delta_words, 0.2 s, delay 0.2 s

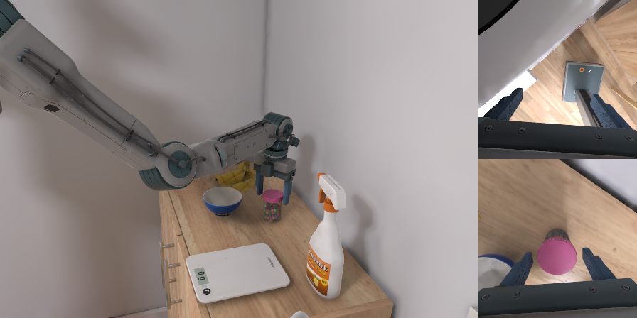R 105 596 1072, -1 100 0, 79 0 -61, 80. L -809 240 1229, 0 100 0, 89 0 -46, 110. Camera 678, 0 41 91, 100 -1 0

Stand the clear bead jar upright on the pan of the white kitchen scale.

R down 30 away 1 tipaway 0 L near 1 tipaway 0
